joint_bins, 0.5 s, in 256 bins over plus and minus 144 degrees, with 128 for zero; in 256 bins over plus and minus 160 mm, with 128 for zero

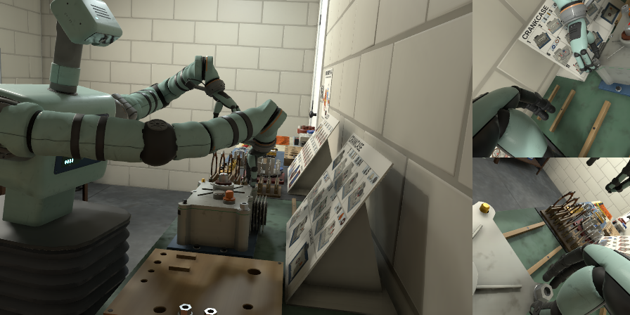R joints 99 1 -49 43 125 -96 -25, 496 192 978, 0 -1 -100, -37 93 -1, 28, tips 13 19 104, 18 59 105, 4 60 105. L joints -32 93 71 129 125 -90 54, 365 361 1093, 0 0 -100, -98 19 -1, 66, tips 13 0 105, 20 -79 106, 5 -78 105. Torso joints 202. Camera 741 -872 1241, -26 95 -18, 96 28 6

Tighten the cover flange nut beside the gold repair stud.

128 128 128 128 128 128 128 40 128 134 128 128 122 128 128 119 128 128 128 128 128 128 128 128 210 128 128 128 128 128 128 128 128 128 128
